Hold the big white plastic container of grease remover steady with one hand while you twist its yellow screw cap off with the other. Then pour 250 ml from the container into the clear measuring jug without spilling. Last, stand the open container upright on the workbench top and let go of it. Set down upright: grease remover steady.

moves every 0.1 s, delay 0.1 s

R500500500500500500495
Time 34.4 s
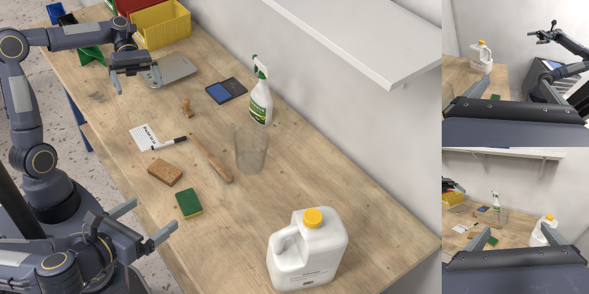C549 R465702378560527575580483442110e355703353 L443711488536523409410481460110e353685506

R507505500500498501500
R519512500499494501487
R532520499499490502500 L500499499
R539525499499488503491
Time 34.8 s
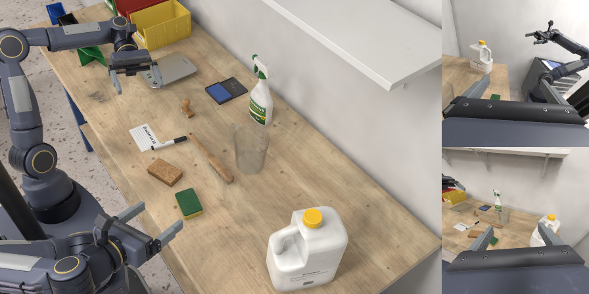C549 R472706378554529579584484449097e364699346 L443711488536523409410481460110e353685506

R543528499498487504500
R544528498498486503492
R545529498498486503500
R545529497498486503492
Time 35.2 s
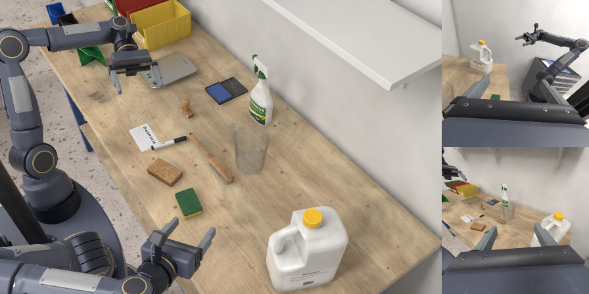C549 R489718378536533587593487467080e392690338 L443711488536523410410481460110e353685506

R538525498498488503500
R526518499499492502500
R517512499499495502500e547486532
R514510499499496502500
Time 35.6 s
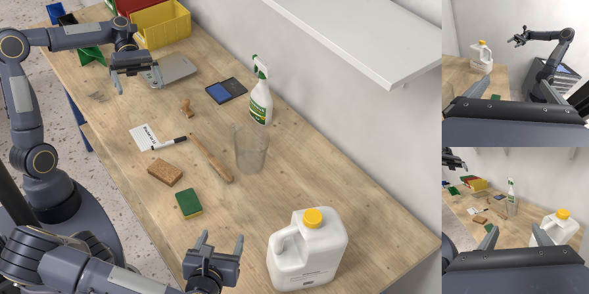C549 R502726377522536591598490480072e418682348 L443711488536523410410481460110e353685506

R514508499499496501500e564490564
R517509500499495500492
R524515499499493501500
R532521499499490502483e571530522
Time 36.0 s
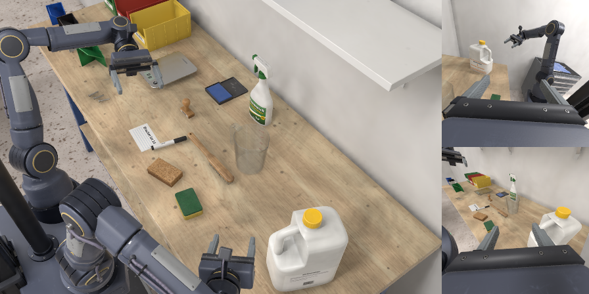C549 R510730377514538591599491488072e444682371 L443711488536523409410481460110e353685506

R538526499499488504500e561535498
R541528500499487504484e549537478
R541527501499487503500e541539469
R539524502499488503500e535542467
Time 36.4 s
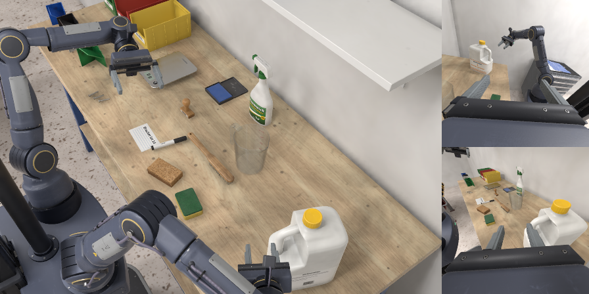C549 R526742378495540592600497507047e467698366 L443711488536523410410481460110e353685506

R535521503499490502495e530543467
R528516503499492501500e522539470
R522512503499494501500e518538472
R514506502e512527480
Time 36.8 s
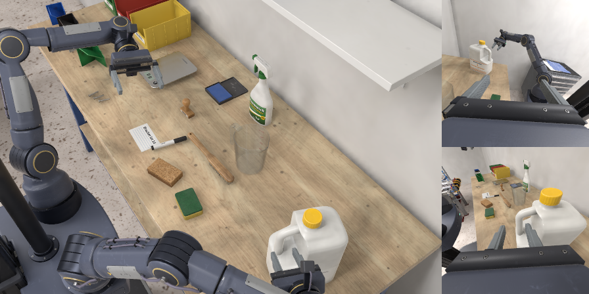C549 R539750379481540589598500521042e477715354 L443711487536523409410481460110e353685506

R506502500e505513491
Re501502497
hold
hold
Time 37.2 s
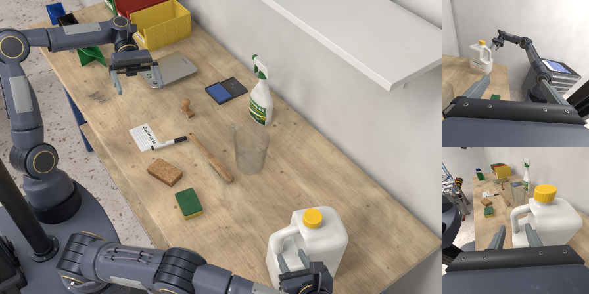C549 R541750379481541589598500521042e478718351 L443711487536523409410481460110e353685506

hold
R499499501500499500500
R498500502501499500500
R498505504506500501500
R497511505510500502500
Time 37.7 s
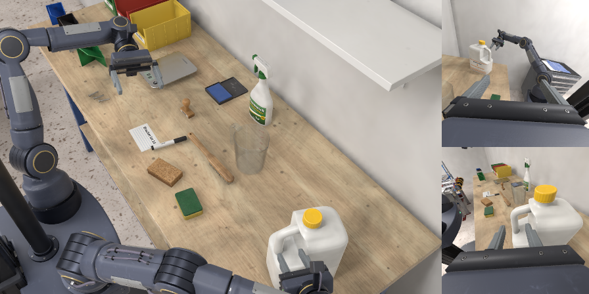C549 R541751379480540590598500522042e478719351 L443711487536523409410481460110e353685506

R496517507514500503500
R496519508516500503500
R496519508517500504500e506522489
R496519509517499504500e505526487
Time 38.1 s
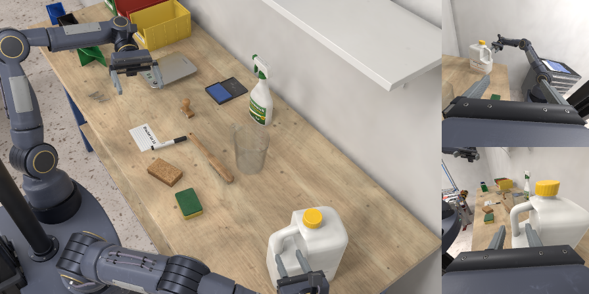C549 R540758382479520596598500522042e480725347 L443711487536523409410481460110e353685506

R495517514515499503500e503522488
R494512518511500502500e502513491
R493507521506500501500
R493503522
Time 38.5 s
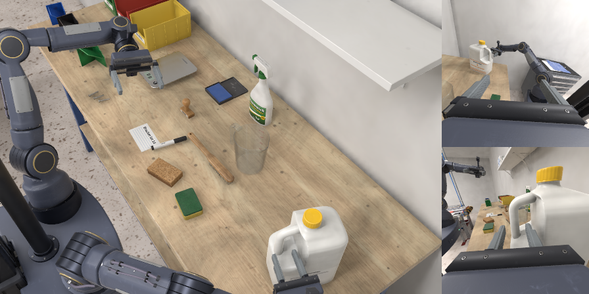C549 R539764387478501597597500522042e481731344 L443711487536523409410481460110e353685506

R494500522
R495500518
R497499510
R498499503
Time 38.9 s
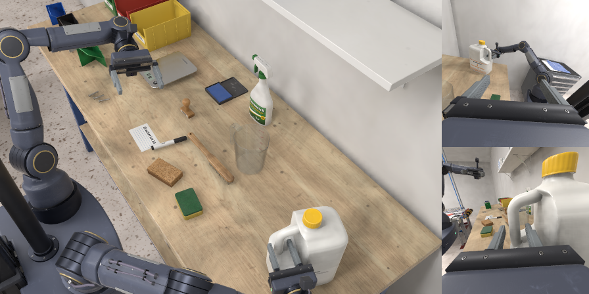C549 R536765396477500597597500523042e481728346 L443711488536523409410481460110e353685506

hold
R498499500500500500460
R498499500500500500460
R499499500500500500460
R499499500
hold
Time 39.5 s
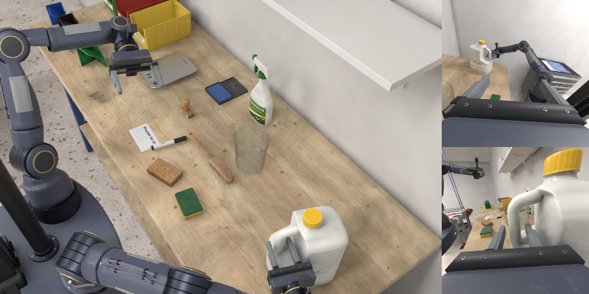C549 R536765396478500597597500522040e481728346 L443711487536523409410481460110e353685506

R498499500500500500467
R499499500
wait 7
R498498500
hold
hold
hold
R498497500 L498499500
R498491500e500493501 L498493500e501494501
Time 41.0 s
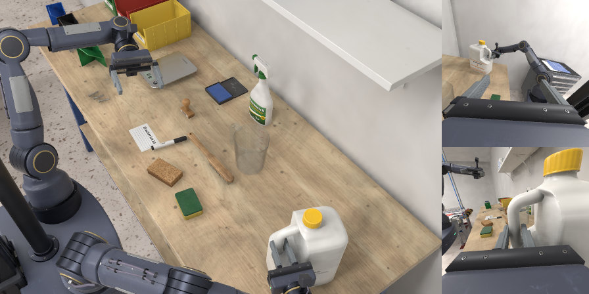C549 R536765396477500597597500523024e481728346 L443711487536523409410481460110e353685506

R498483500e500484501 L498484500e501485501
R498473501e500477501 L497477500e501478501
R498469501e500476500 L497475501e501477501
R498469501502500494500e500477500 L497477501e501478501
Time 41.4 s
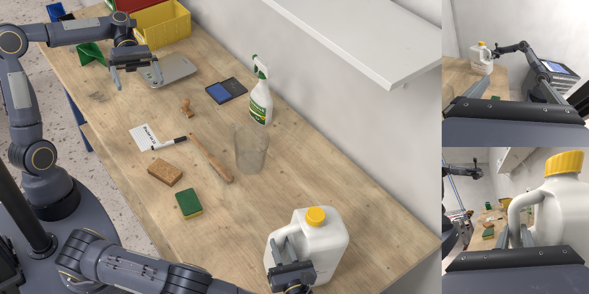C549 R536759396478500597597504522024e480719346 L443704487536523409410481460110e352678506

R499477501e501482500 L498483501e502481502
R499487501502500495500
hold
R498497500
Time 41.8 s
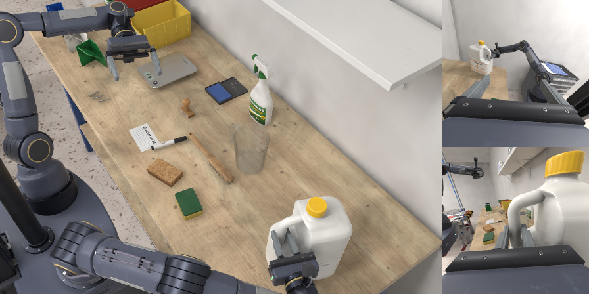C549 R536753396478500597597501522024e481715346 L443699487536523409410481460110e353673506

L498498500
hold
R496496501502500496500 L498499500501501498500
R483495505502498496500 L500501497506505491500
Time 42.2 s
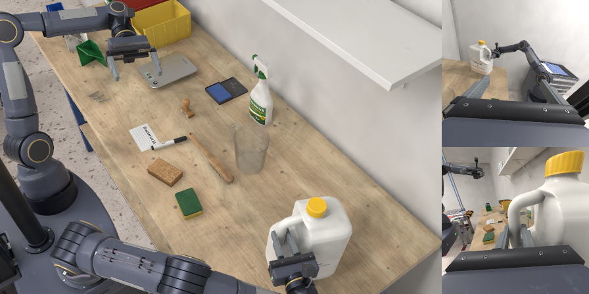C549 R536753396478500597597501522024e480715346 L443699487536523409410481460110e353673506

R467494510502496496500 L501504493511511482496
R452492514501494497500 L502505489515516474500
R444492516501493497500 L504507487518520469494
R442492516501492496500 L505507487518522467500
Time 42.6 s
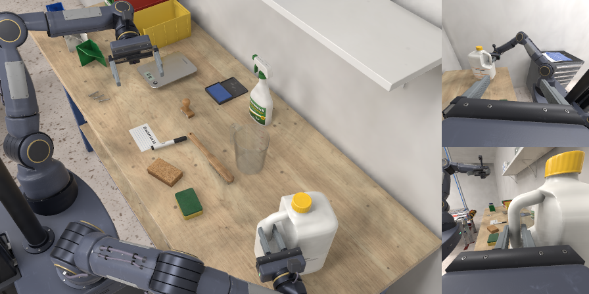C549 R522751400472500596596500528024e474703345 L445701484527530409404513476110e357674509

R441493516501492496500 L506507487517523467497
R440493517501492496500 L506507486517524467500
R439492517502492497500 L507507486516525466500
R439492517502492497500 L507507486515526467500
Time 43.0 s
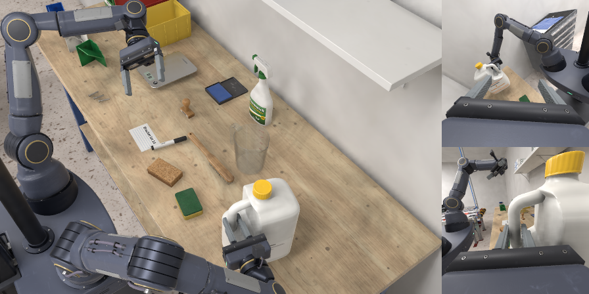C549 R499750407463500593593499537024e465692347 L448704478514543411419557515102e365677512

R440493516501492496500 L507507486513527468496
R439495517501492496500 L507507486513528468500
R440496516502492497500 L507507486512528469500
R442497516502493497500 L508507486511530469500
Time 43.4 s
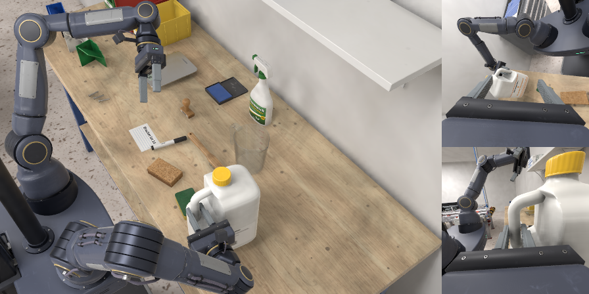C549 R475748414454501589589498546024e456683349 L452707473503557418465578552098e373679513

R446498514502493497500 L508507485510531470496
R454498512502494497500 L508506485509532471500
R464499509502495497500 L508506484509533472500
R479499505502497497500 L509506483509534472500
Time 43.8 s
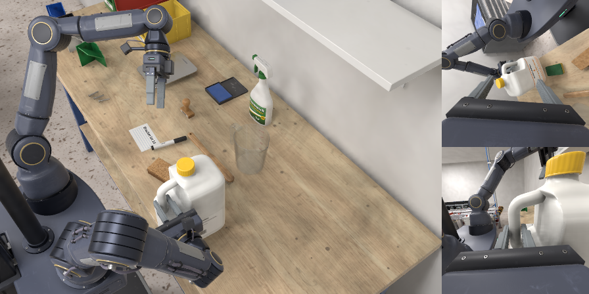C549 R455748419447501584584498554024e451679351 L456710467494569427525571565094e384682512

L509505483508534473495
L509504482508536474500
L508504482508536476500
R498497500503500498500 L508504481507536477500e526507487
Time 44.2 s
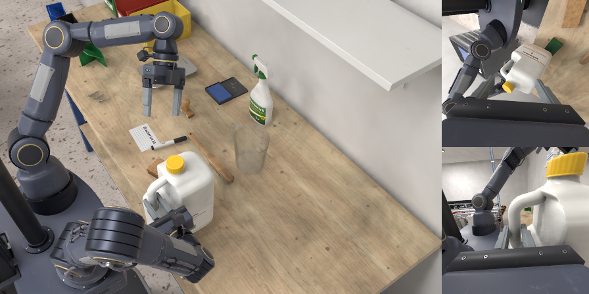C549 R452748420445502583583498555024e451679352 L461712460489580441576545546089e394685508

L508503481507538477496e526507485
R498497500504500498500 L507502482507538479500
L507501480507539480500
L507501479508540481500
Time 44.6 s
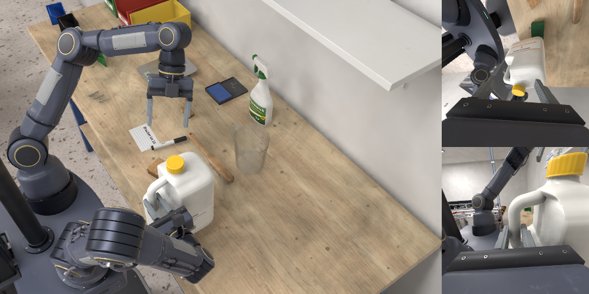C549 R452748420445500583583497555024e452679351 L465714452487589457599515500085e403687501

L507501478508541482496
L506500479508540484500
L505499478508541485500
L504498477508541487500
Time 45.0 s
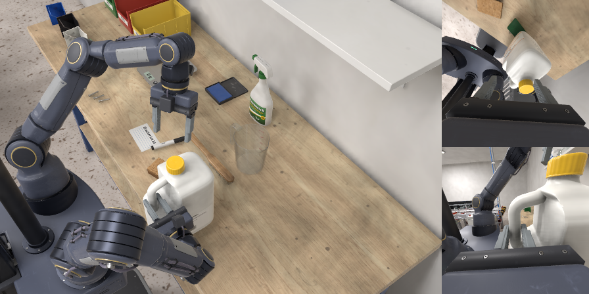C549 R452748420445500583583497555024e452679351 L468714443489596474584495446081e411687490

L503497475509542488495
L503497476509541489500
L502496477509539490500
L501496480508533493500
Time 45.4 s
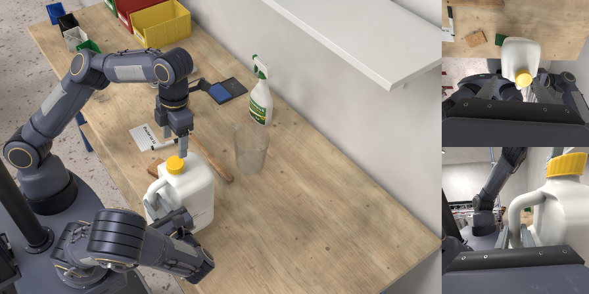C549 R452748420445500583583497555024e452679351 L471713433495600492539494408076e415687476

L499497485506525495500e500497477
L498498492504514497500e498497487
Le499498495
hold
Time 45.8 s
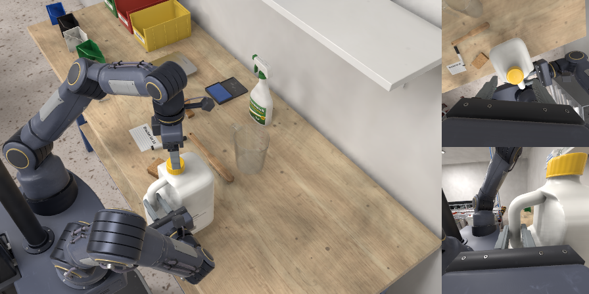C549 R452748420445500583583497555024e452679351 L471712428500600500509501400076e414686470

hold
hold
L498499500
L497504500
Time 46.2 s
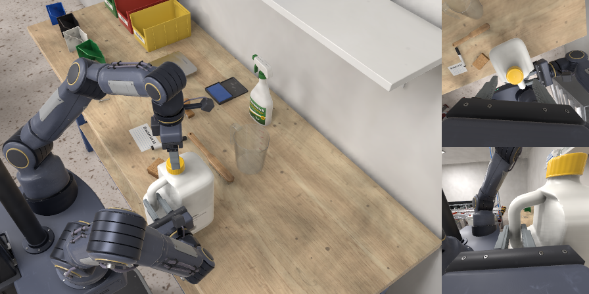C549 R452748420445500583583497555024e452679351 L471712428500600500510500400076e414686470

L496514500
L495521500500500500494
L496523500
L496520500499500500490
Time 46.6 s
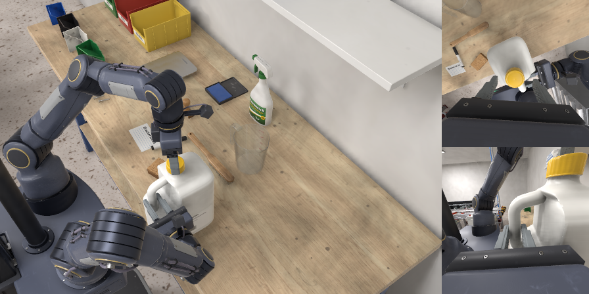C549 R452748420445500583583497555024e452679351 L470720427500600501510501400076e414687475

L497518500
L498513501
hold
hold
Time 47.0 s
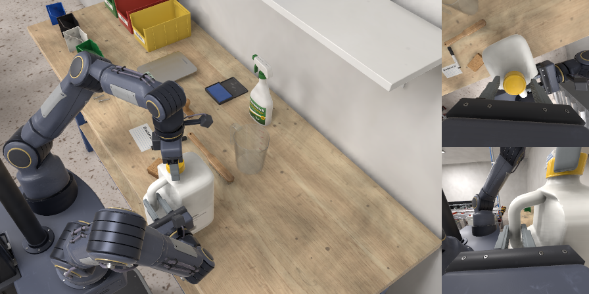C549 R452748420445500583583497555024e452679351 L470725427500600500510500400066e414687478

L498499500
L498499500500500500460
L498499500500500500460
L498499500500500500460
L498499501500500500460
L498499500500500500460
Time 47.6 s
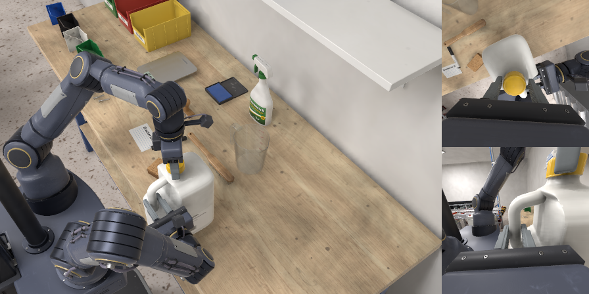C549 R452748420445500584584497555024e452679351 L470725428500600500510500400047e414687478

L498499500500500500490
L498499500500500500490
L498500500500500500490
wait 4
L498499500500490499500
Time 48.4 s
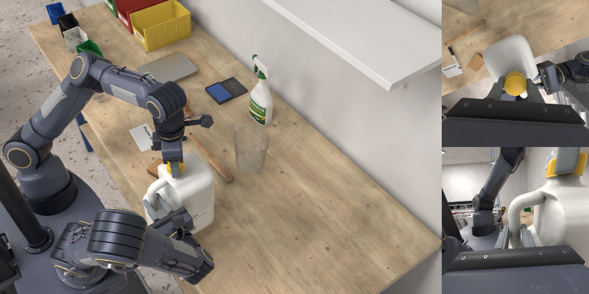C549 R452749420445500584584497555024e452680351 L470725427500600500510500400046e414687478

L498499500500479499500
L498499500499463499500
L498498498498451499500
L499498498498444498500
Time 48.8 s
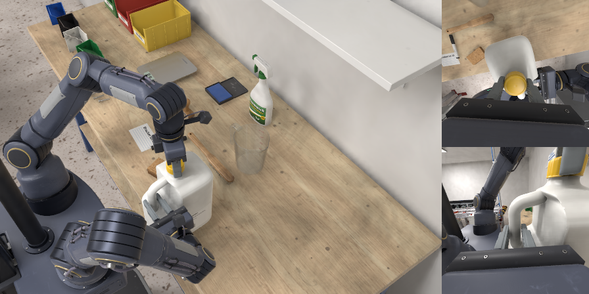C549 R452749420444501583583497556025e452679351 L470726428499600502542502409046e412685476

L498498498498443499500
L497499498498443500500
L497499498498445500500e497496496
L497499498498446500500
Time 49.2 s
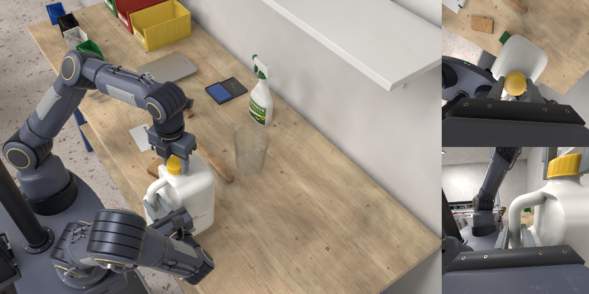C549 R452748420445500584584497555025e452679351 L470725428500600502594500467046e410682474

L497499498498445500500
L497499498498445500500
L497499498499445500500
L498499498499445499500
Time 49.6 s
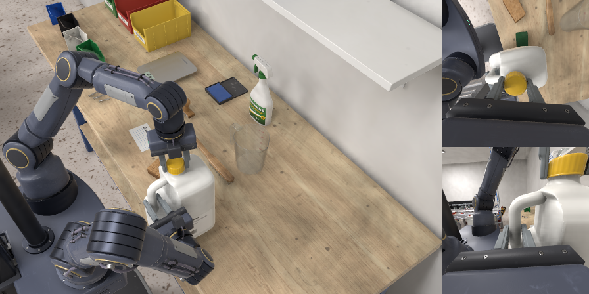C549 R452749420445500584584497555025e452679351 L470725428499600501591500542046e407680472

L498499498499445499500
L498499498499446498500
L498500498499444498500
L499500498500444498500
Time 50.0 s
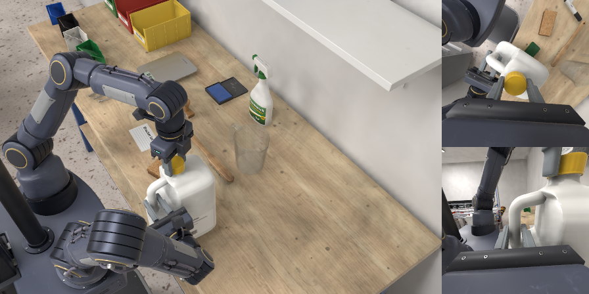C549 R452749420445500584584496555025e452680351 L470725428498600500536500593046e405678469

L499500499500445498500e495497494
L499500499501446498500
L498500499500444498500
L498500499500445498500
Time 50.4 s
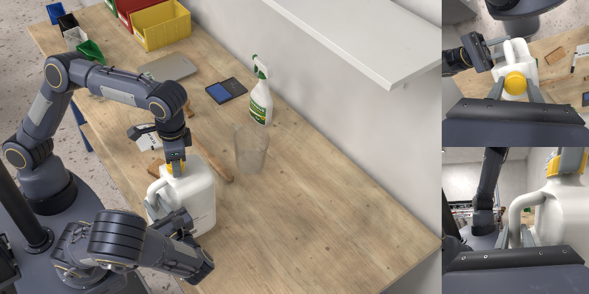C549 R452749420445500584584496555025e452680351 L470725428498600500460499592046e403677466

L498500499500445498500
L499500499501445498500
L499501499501445498500
L499501499501444498500
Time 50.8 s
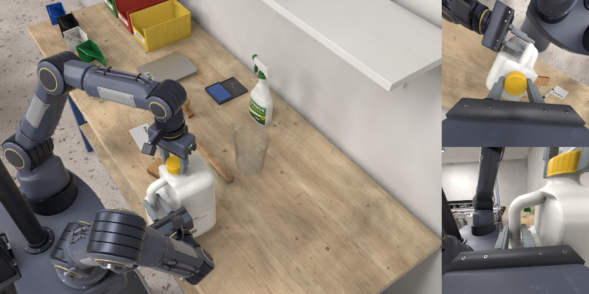C549 R452749420445500584584496555025e452680351 L470725428498600500408498538046e401676462

L499501499500444498500
L499501499501445498500
L498501499501446498500
L497500499500452499500
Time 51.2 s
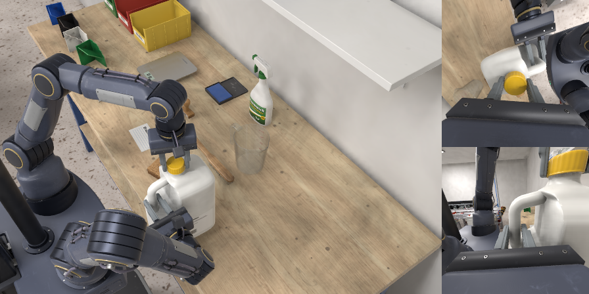C549 R452749420445500584584497555025e452680351 L470725428499600500407499463046e398675458

L497500499500462499500
L498497499500478500500
L497495499500491500500
L498492499
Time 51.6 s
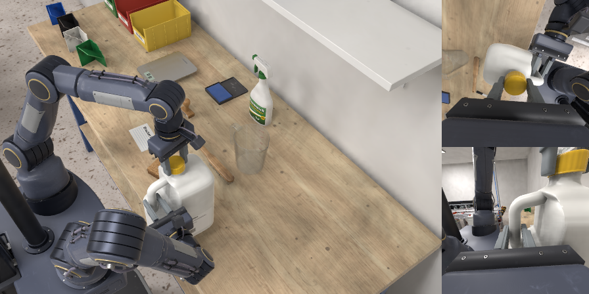C549 R452748420445500584584497555025e452680351 L470724428500600501433500426046e397674455

L497491500
hold
L498497500
hold
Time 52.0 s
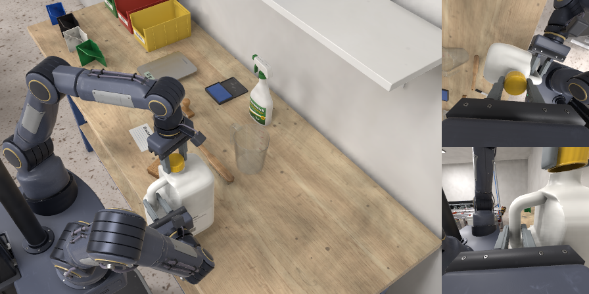C549 R452748420445500583583496555025e452680351 L470722428500600501433500426046e397674455

hold
L496487505499499500500
L494477512499497500500
L489478529500495500500
L485488544501493500500e483488526
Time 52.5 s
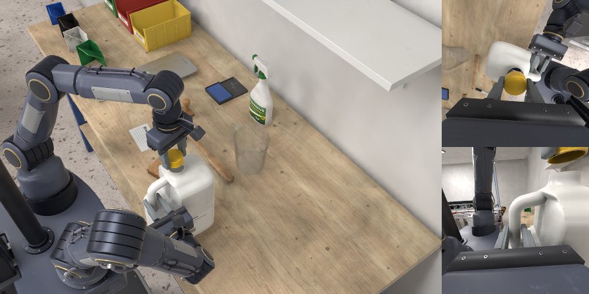C549 R452748420445500583583498555025e452679351 L469717430500600500435500424046e396673458

L483498553500491500500
L483504555500491500500
L484510554500492500500
L484514554500493500500
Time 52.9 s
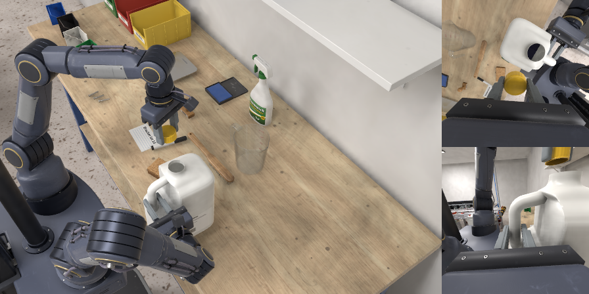C549 R452748420445500583583497555025e452679351 L463717452500600500444500417046e386668470

L484518553500494500500
L484521552501494500500
L485523551501494500500
L485524551500493500500
